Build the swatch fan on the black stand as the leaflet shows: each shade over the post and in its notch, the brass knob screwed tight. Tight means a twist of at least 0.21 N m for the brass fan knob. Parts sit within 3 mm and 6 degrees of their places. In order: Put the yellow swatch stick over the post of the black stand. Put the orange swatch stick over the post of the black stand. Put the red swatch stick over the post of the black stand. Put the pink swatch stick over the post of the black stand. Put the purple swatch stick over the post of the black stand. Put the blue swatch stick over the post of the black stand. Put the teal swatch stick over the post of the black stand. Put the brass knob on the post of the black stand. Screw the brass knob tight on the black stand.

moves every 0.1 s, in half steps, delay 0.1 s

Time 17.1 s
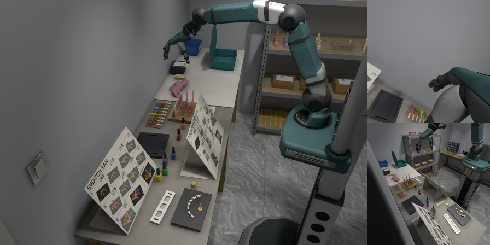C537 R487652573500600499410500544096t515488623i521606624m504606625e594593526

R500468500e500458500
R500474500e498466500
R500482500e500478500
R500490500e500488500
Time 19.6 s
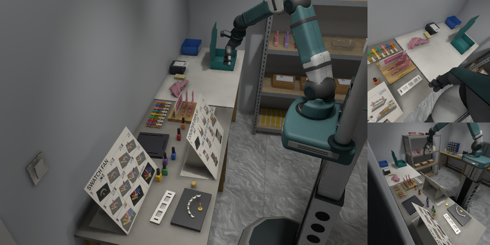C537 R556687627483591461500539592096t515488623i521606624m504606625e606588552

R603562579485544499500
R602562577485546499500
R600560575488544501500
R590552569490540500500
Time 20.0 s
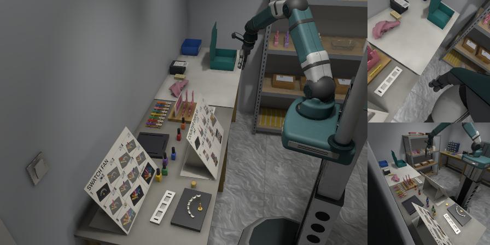C537 R577700643470586459530549582096t515488623i521606624m504606625e611598566

R578546560490536500500
R562536545492528500500
R544526531494520499500
R523514517498512500500
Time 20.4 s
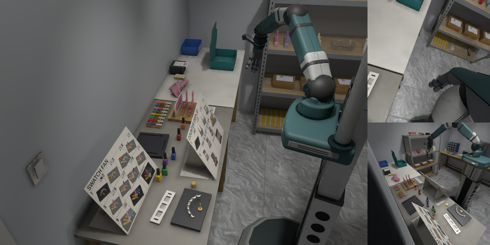C537 R593710656460583462550555567096t515488623i521606624m504606625e617609578

hold
R500500500
hold
B501500501
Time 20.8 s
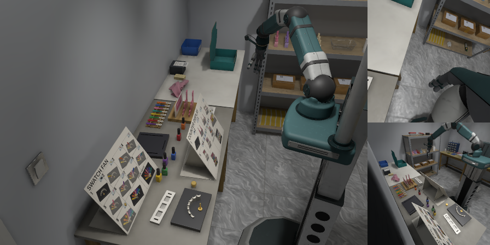C537 R596712658458583463554556563096t515488623i521606624m504606625e618611579

B504500510
B511500525
R496500499 B520501543
B526501557
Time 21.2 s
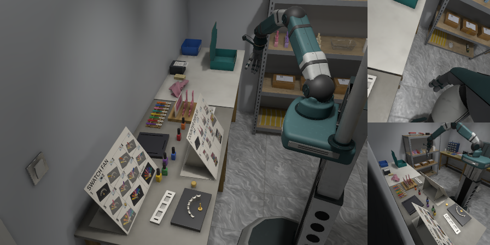C537 R590712657459583462552556565096t515488623i521606624m504606625e613611579

R492502500 B530502564
B531502566
B529502562
B524501552
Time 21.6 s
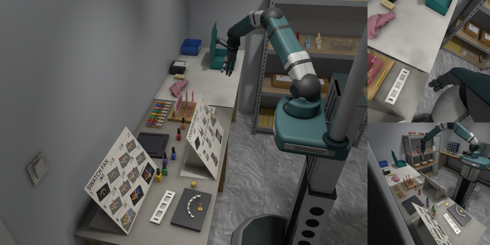C537 R550712650467583455539556573096t515488623i521606624m504606625e588611577

B518501538
R504498501 B510500521
R506498501 B506500507
R507498503 B510500498
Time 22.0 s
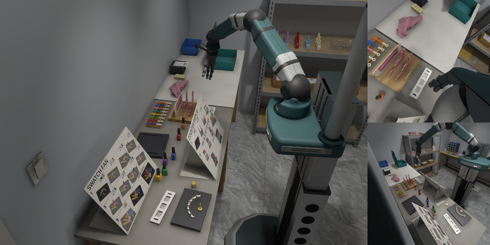C537 R525712641473583451530556578096t515488623i521606624m504606625e572611573

B521500495
B533500493
B544500492
R496502499 B552500490
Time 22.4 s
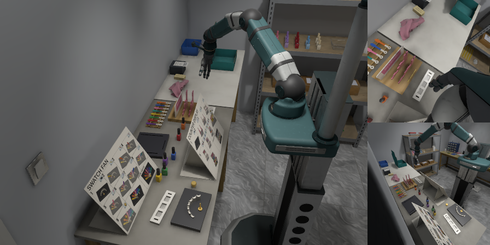C537 R520712643472583452530556577096t515488623i521606624m504606625e565611575

B559500488
B564499487
B566499487
B566499488
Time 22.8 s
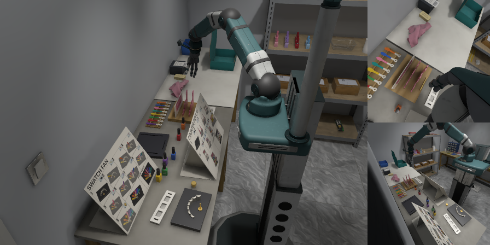C537 R499712650470583452533556576096t515488623i521606624m504606625e543611580

B565499488
B561499489
B555500491
B546500492
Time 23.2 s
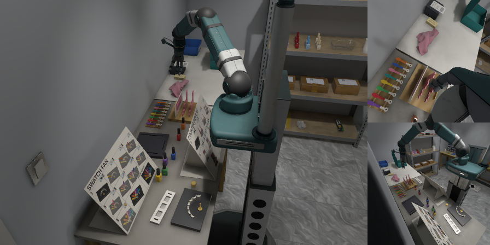C537 R477712658469583454536556575096t515488623i521606624m504606625e518611587

B537500492
B526500494
B515500497
hold
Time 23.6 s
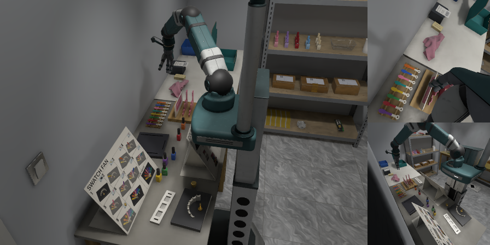C537 R463712663468583454537556574096t515488623i521606624m504606625e503611592

hold
hold
hold
hold
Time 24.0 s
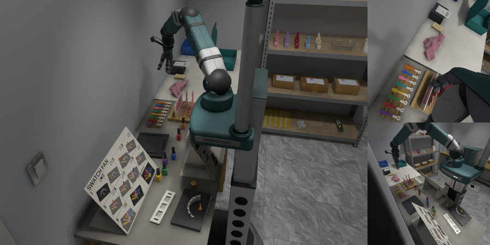C537 R463712664467583454537556574096t515488623i521606624m504606625e502611592

hold
Ri498500500m500488501
Ri496500500m500457488
Ri495500500m501442464
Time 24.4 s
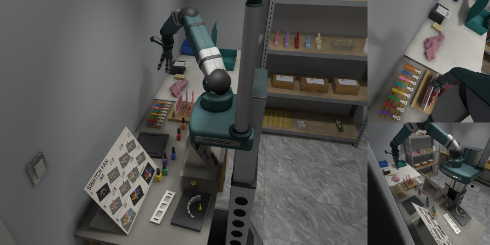C537 R463712664468583454537556574096t515488623i521606624m504603626e502611592

Rm502457455
Ri498500500m502481466
R502500500
Rm500498493
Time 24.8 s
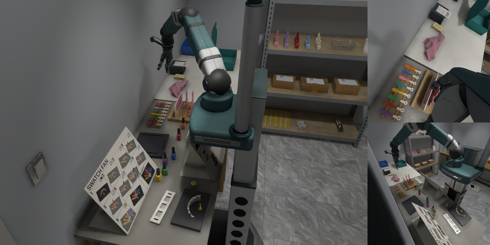C537 R463712664468583454537556574072t515488623i516604624m506545582e502611592

Rm500499495
R500512502t500510501i500490501m500500497
R500536502t500512501i500489501
R498566500t500514501i500486501
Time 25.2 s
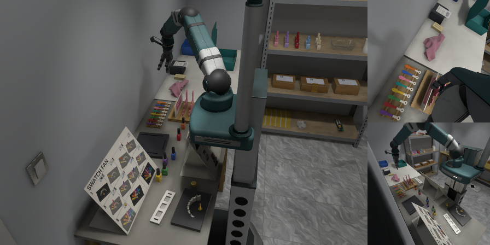C537 R463713664468583454537556574067t515490624i516602625m506543575e502612593

R498594500t500512500i500487500
R498610500t500513500i500487500
R500616500t500513500i500488500
R500616500t500512500i500488500
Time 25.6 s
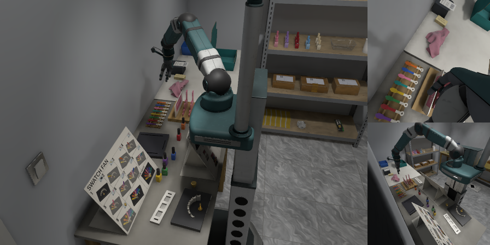C537 R463732664468583454537556574041t515507624i516584625m506544575e500622598

R500616500t500510500i500488500
R500610500t500509500i500488500
R500600500t500509500i500495500
R500584500t500505500
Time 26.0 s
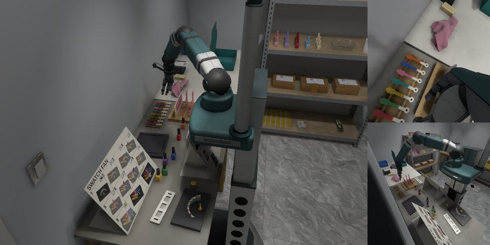C537 R463756664468583454537556574021t515521625i516570625m506544575e498639603

R500564500t501507498i501491498m500500499
R500542502t500503500i500498500
R500520502t500509498i500492498m500500499
Rt499500501i499503501m500500501
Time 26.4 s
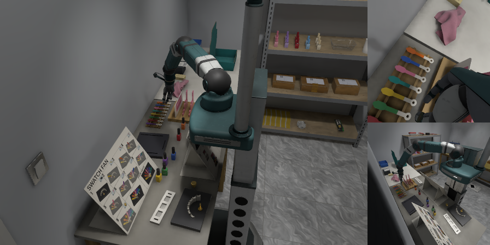C537 R463771664468583454537556574009t516528624i516563625m506544574e497651605

Rt500506498i500493498m500500499
Rt499496501i499504501m500500501
R496492499505498503500t500497501
R487480499516494507500m500500501
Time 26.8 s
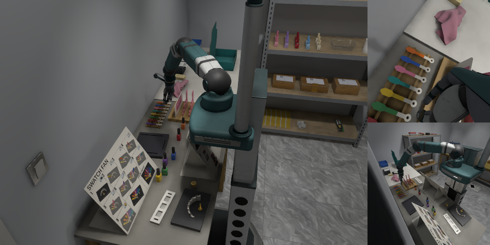C537 R463771664468583454537556574004t515532623i516560624m506544574e497652605

R477480497534492513500
R466504494552488521500
R461526491561486525500
R461536491559486523500
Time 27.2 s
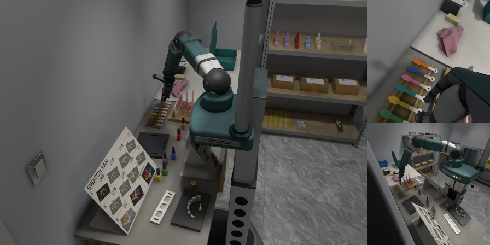C537 R458770665462588472528540588011t515528625i515565625m506544575e495643603

R468540493548490520500
R476544495535494517500
R487536497521496510500
R495520497509498504500
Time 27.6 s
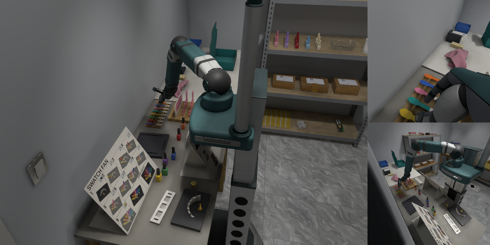C537 R451778664451587500517510598011t515528625i515565625m506544575e491651603

hold
hold
hold
R500518502
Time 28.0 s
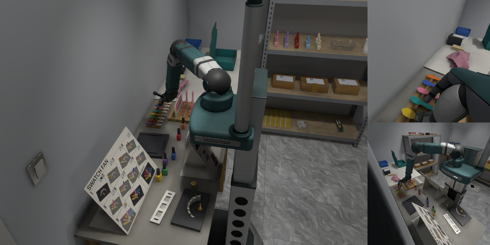C537 R450780664449586503516506599011t515528625i515565625m506544575e491654603

R500536500
R500546500500500502500
R500546500
R502538500
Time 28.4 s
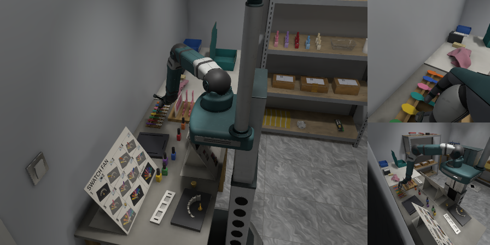C537 R450786664449586503516506599011t515528625i515565625m506544575e491660603

R502528500
R502518500
R502512500500500500500
R500506502
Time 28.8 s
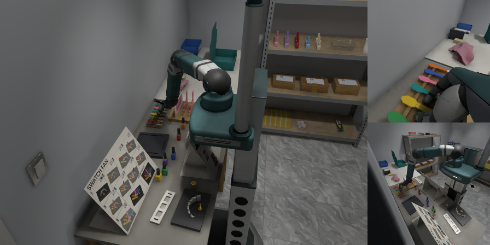C537 R450793664449586503516506599011t515528625i515565625m506544575e491667602

hold
hold
R502500500
Rt500506500i501495500
hold
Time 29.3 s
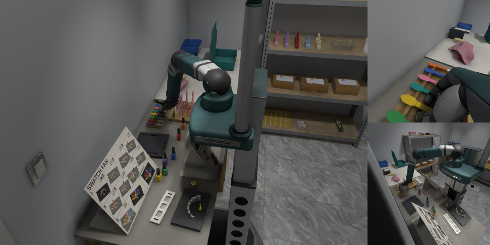C537 R450794664449586503516506599010t515528625i515565625m506544575e491668602

Rt500506500i500495500
Rt500505500i500495500
Rt500504499i500496499m500500499
Rt500502500i501498500
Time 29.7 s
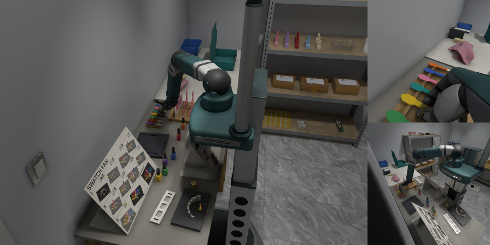C537 R450794664449586503516506599001t515535625i516559626m506544575e491668602

Rt500506498i501495498
Rt501511496i502490496m500500497
Rt501514495i502487495
Rm500500497
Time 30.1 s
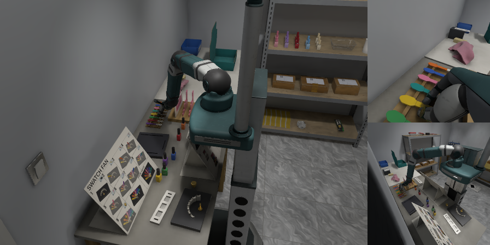C537 R450794664449586503516506599000t515537624i516557625m506544572e491668602

Rt502514495i502486495m500500497
Rm500500497
Rm500500497
hold
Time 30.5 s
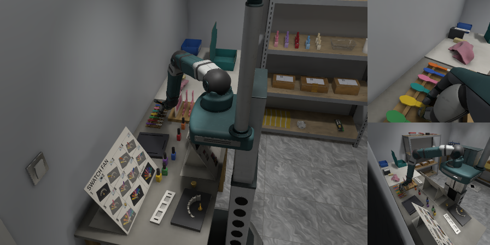C537 R450794664449586503516506599000t515538624i516557625m507544569e491668602

R500496500m500500497
R498490499
R498480499
R500476500i502487495m500500497
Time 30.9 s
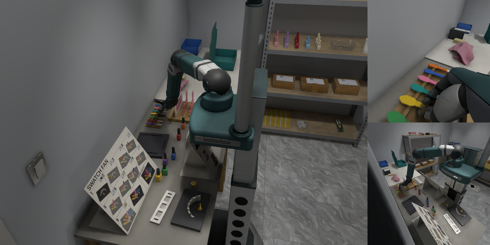C537 R450792664449586503516506599000t515538624i516557625m507544566e491667602

R500474500
R500474500
R500486498
hold
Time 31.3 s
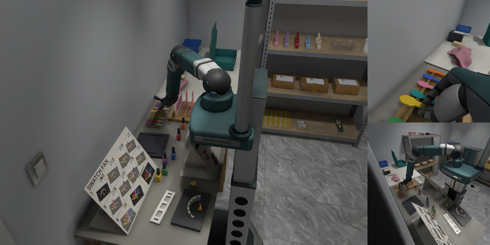C537 R450787664449586504516506599000t515538624i516557625m507544563e491661603

hold
R500500500
R500498500
R500488500e500490500
R500474500e500474500
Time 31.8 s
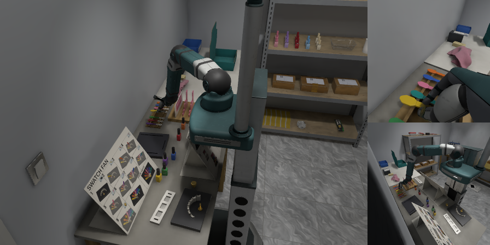C537 R450787664449586503516506599000t515538624i516557625m507544563e491661603

R500458500e500460500
R500450500e500452500
R500450500e500450500
R500458500e500458500
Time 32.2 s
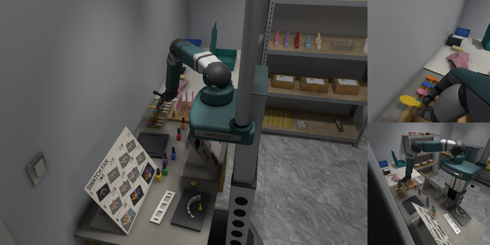C537 R450777664449586503516506599000t515538624i516557625m507544563e491653603

R500472500e501474498
hold
hold
hold
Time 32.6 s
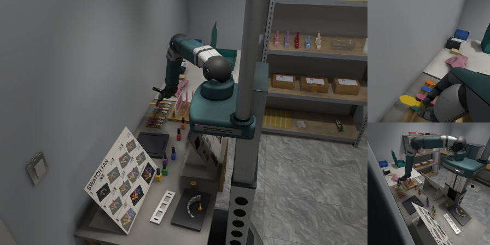C537 R450773664449586503516506599000t515538624i516557625m507544563e491646603

hold
R503484477503494497500
R504474448507488494500
R504480413510480491500
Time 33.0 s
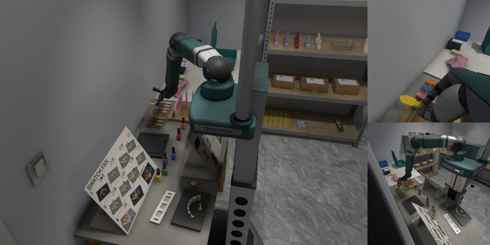C537 R450770661450586503513504599000t515538624i516557625m507544563e490645602

R506494386514474489500
R507500371515470486500
R506500367515468486500
R506498367514468489500
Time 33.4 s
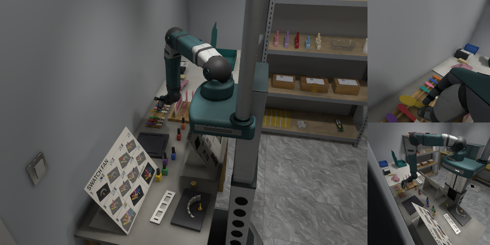C537 R453769637457590503493493600000t515538624i516557625m507544563e486638600

R506496367514468489500
R506492367512468489500
R504490368509466488500
R504492368507464486500
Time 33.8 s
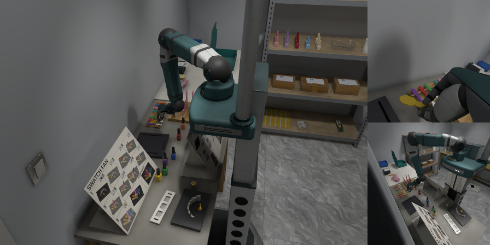C537 R455767609465593503470485594000t515538624i516557625m507544563e478637594

R504494368504462483500
R502498366500458482500
R500498367499456480500
R498496367498456484500
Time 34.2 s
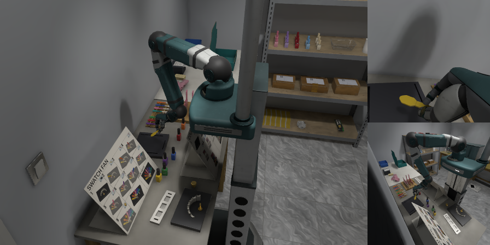C537 R457766582477597497442488581000t515538624i516557625m507544563e467636584

R494490368499456488500
R492486370501456496500
R491482375502458501500
R493484381501460504500
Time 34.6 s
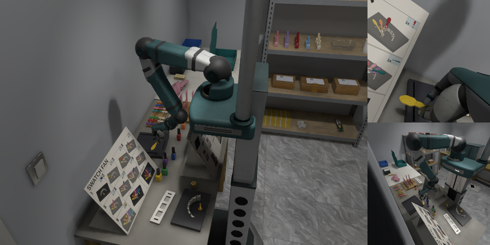C537 R457764555485599493419492558000t515538624i516557625m507544563e454636566

R496490384499460502500
R502500385496460499500t503513495m500501500
R509510387496460491500
R516520392496460484500
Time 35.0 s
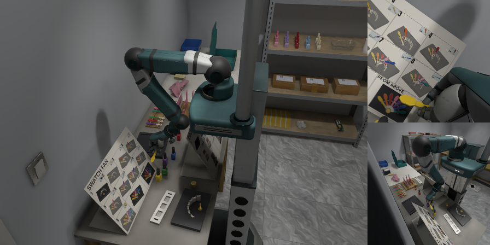C537 R457762532488599488406492532000t516538624i516557625m507545563e446637542

R521528395497462478500
R527534395496464476500
R530538399496466476500
R534538400497468478500
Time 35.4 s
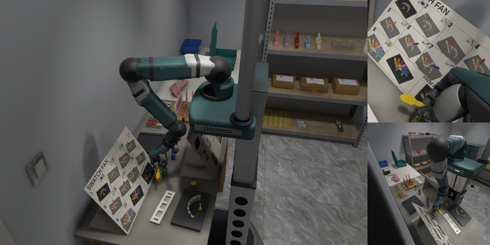C537 R462769510507599486400508505000t517538624i516557625m507545563e445637517

R536536401497472480500
R541532402496476482500
R545530403495480487500
R550526404490482492500
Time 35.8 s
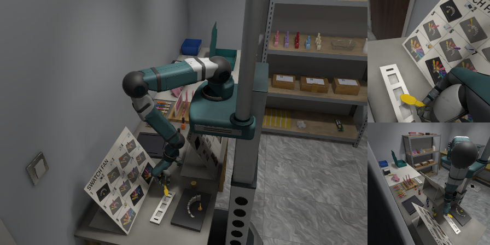C537 R470776490523596487403521485000t517538624i516557625m507545563e452639492

R554520405486486495500
R559514408483488498500
R564510411479488499500
R573504415473488500500
